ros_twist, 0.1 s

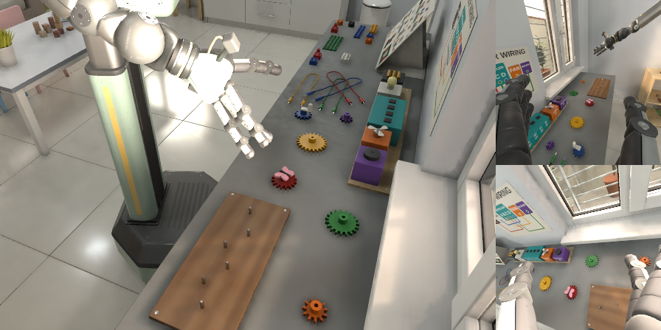R 366 -543 372, 87 8 -49, -11 -93 -34, 126, tips 0 -75 145, 23 103 129, 0 74 147, -23 103 129. L 482 121 412, 3 -100 -7, -99 -2 -12, 126, tips 0 76 145, 23 -74 147, 0 -74 147, -23 -74 147. Camera 349 -1119 714, -3 76 -65, 100 4 0

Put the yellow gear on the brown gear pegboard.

right_twist: {linear: {x: 0.031, y: 0.073, z: -0.057}, angular: {x: 0.35, y: 0.19, z: -0.35}}
right_gripper: {position: 0.118}
right_thumb: {thumb_x: 0.000, thumb_y: 0.032, thumb_z: 0.000}
right_index: {index_x: 0.000, index_y: 0.000, index_z: 0.000}
right_middle: {middle_x: 0.000, middle_y: -0.031, middle_z: 0.000}
right_ring: {ring_x: 0.000, ring_y: 0.000, ring_z: 0.000}
left_twist: {linear: {x: 0.000, y: 0.000, z: 0.000}, angular: {x: 0.00, y: 0.00, z: 0.00}}
left_gripper: {position: 0.126}
left_thumb: {thumb_x: 0.000, thumb_y: 0.000, thumb_z: 0.000}
left_index: {index_x: 0.000, index_y: 0.000, index_z: 0.000}
left_middle: {middle_x: 0.000, middle_y: 0.000, middle_z: 0.000}
left_ring: {ring_x: 0.000, ring_y: 0.000, ring_z: 0.000}
